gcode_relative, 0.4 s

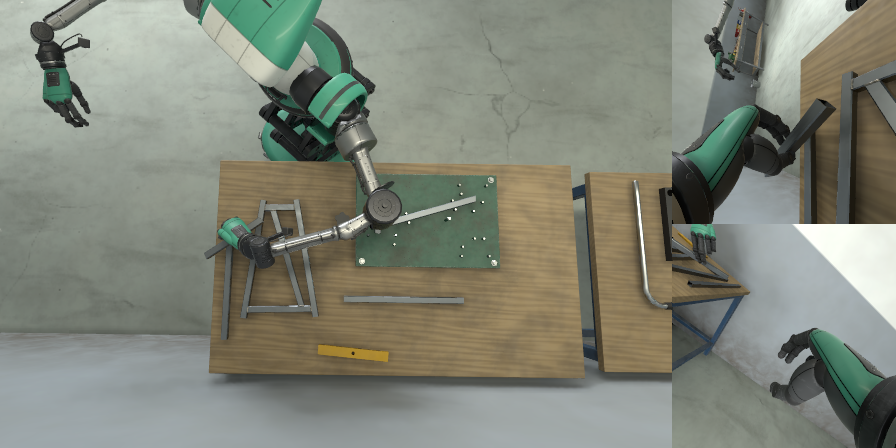R 586 -359 165, 27 32 -91, 58 70 42, 40, tips 15 19 124, 24 74 125, 6 74 125, -10 40 66, -21 39 59. L 545 208 101, 41 -16 -90, 25 97 -5, 14, tips 16 -31 124, 24 -60 125, 7 -61 126, -10 -43 56, -22 -41 51. Base. Camera 410 500 1200, -9 -8 -99, -68 73 0

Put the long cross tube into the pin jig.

T1 G91 G1 X0.0 Y0.0 Z0.0 A0.0 B0.0 C0.0 S40.2
T2 G91 G1 X0.0 Y0.0 Z0.0 A0.0 B0.0 C0.0 S0.0
M100 (base) -28.5 56.0 13.0
